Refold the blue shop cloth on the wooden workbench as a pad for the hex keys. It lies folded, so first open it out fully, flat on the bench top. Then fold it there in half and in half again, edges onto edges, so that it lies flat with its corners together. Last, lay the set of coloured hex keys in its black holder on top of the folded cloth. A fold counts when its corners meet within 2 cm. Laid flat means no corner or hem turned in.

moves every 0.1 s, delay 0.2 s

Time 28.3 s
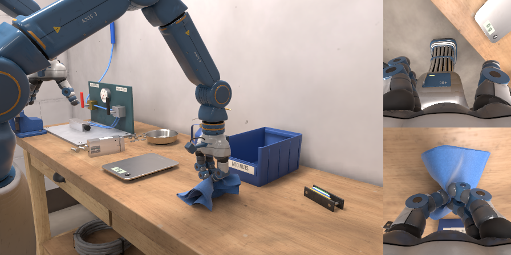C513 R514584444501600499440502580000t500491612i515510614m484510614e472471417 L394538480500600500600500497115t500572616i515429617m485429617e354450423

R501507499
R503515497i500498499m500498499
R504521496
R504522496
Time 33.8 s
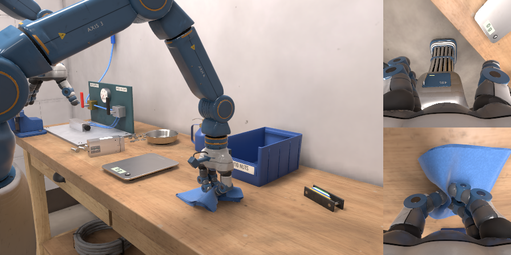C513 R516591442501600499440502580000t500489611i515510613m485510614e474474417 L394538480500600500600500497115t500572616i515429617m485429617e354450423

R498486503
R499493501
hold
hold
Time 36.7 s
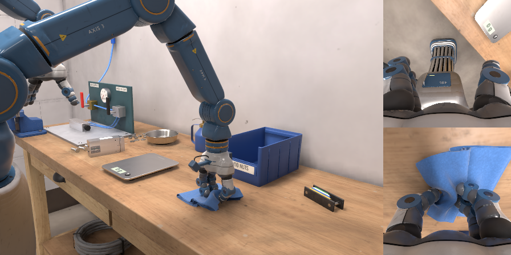C513 R517595442501600499440502580026t500476616i515524617m485525618e477478418 L394538480500600500600500497115t500572616i515429617m485429617e354450423

Rt500501500i500498499m500497499
R500499500t500505498i500496498m500496498
Rt500503500i500497500m500497500
Rt500503500i500495500m500495500
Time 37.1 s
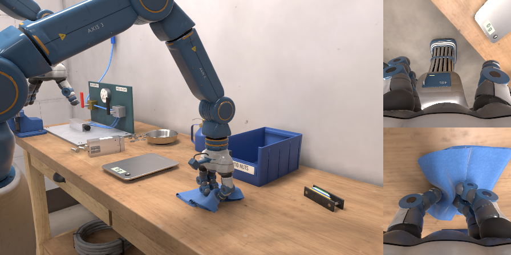C513 R517594442501600499440502580021t500478616i515522618m485521617e476478418 L394538480500600500600500497115t500572616i515429617m485429617e354450423

hold
Rt500504499i500497499m500497499
Rt500509496i500494497m500494497
Rt500501500i500499500m500499500
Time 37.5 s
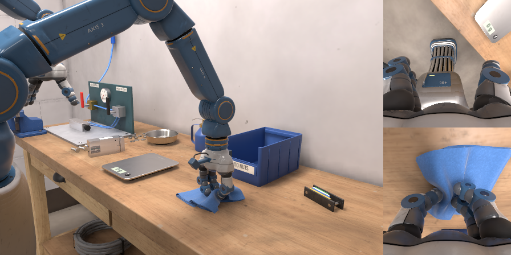C513 R517594442501600499440502580013t500482616i515518617m485517617e476478418 L394538480500600500600500497115t500572616i515429617m485429617e354450423

Rt500503499i500496499m500496499
Rt500506496i500493497m500493497
Rt500511492i500489494m500489494
Rt500509494
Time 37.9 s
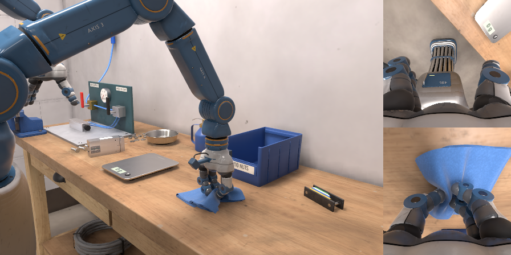C513 R517594442501600499440502580005t500486614i515515616m485514616e476478418 L394538480500600500600500497115t500572616i515429617m485429617e354450423

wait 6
Rt500505497i500497498m500496497
Rt500496501i500505501m500504501
Rt500486503i500514503m500514502
Rt500483504i500516503m500516503
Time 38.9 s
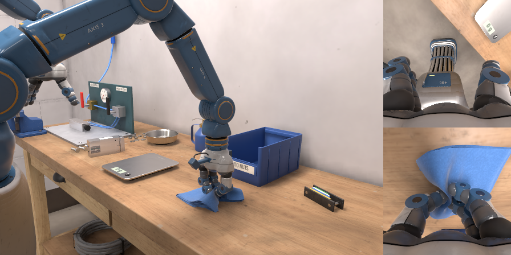C513 R517594442501600499440502580000t500489612i516511614m484511615e476478418 L394538480500600500600500497115t500572616i515429617m485429617e354450423

Rt500485502m500514502
Rt500492501
hold
hold
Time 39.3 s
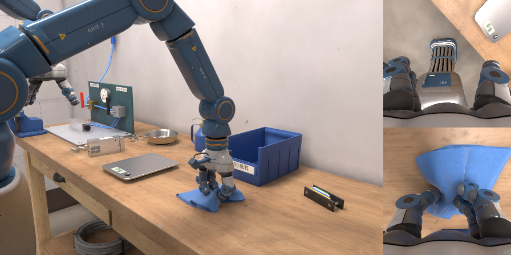C513 R517594442501600499440502580030t500473615i516525617m484525617e476478418 L394538480500600500600500497115t500572616i515429617m485429617e354450423

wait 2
R499497500
R499494501t500502500i500497500m500498500
R499496501t500501500i500499500m500499500
R499499500t500506498i500495499m500495499
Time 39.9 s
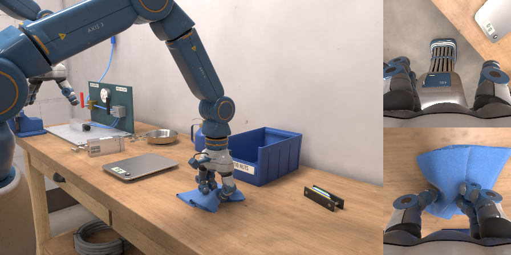C513 R517593442501600499440502580033t500472616i516527617m484527617e476477417 L394538480500600500600500497115t500572616i515429617m485429617e354450423

Rt500501500i499500500m500499500
Rt500505499i500496499m500496499
Rt500500501i500499500m500499500
Rt500501500i500498500m500499500
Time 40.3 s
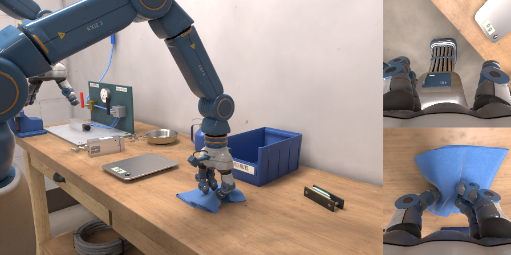C513 R516592442501600499440502580025t500476615i515523617m484524617e476477418 L394538480500600500600500497115t500572616i515429617m485429617e354450423

Rt500505497i500495498m500495498
Rt500502501i500497501m500497501
Rt500502500i500498500m500499500
Rt500506498i500495498m500495498
Rt500499500i500499500m501500500
Rt500502499i500497499m500497499
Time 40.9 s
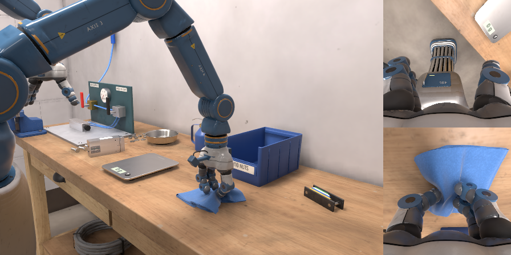C513 R516592442501600499440502580019t500479615i515520617m484521617e476477418 L394538480500600500600500497115t500572616i515429617m485429617e354450423

Rt500498502i500501501m500501501
Rt500501502i500498501m500498501
hold
Ri500500501
Rt500506497i500496498m500496498
Rt500502500i500498500m500499500
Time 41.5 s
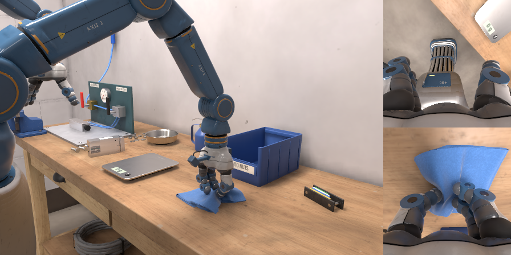C513 R516592442501600499440502580015t500481616i515517617m485518617e476477418 L394538480500600500600500497115t500572616i515429617m485429617e354450423

Rt500503500i500496500m500496500
Rm500497501
hold
Rt500504498i500497498m500498499
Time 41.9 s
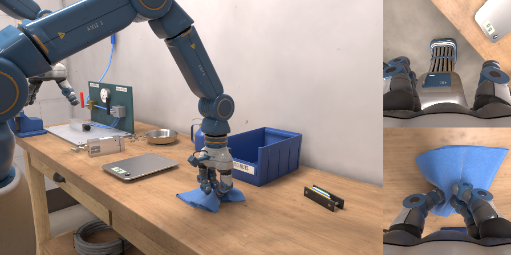C513 R516592442501600499440502580008t500484616i515514617m485515617e476477418 L394538480500600500600500497115t500572616i515429617m485429617e354450423

Rt500501500i500499500m500498500
Rt500502499i500498499m500498499
Rt500506496i500494497m500494497
Rt500511492i500490494m500490494
Rt500511492i500490494m500490494
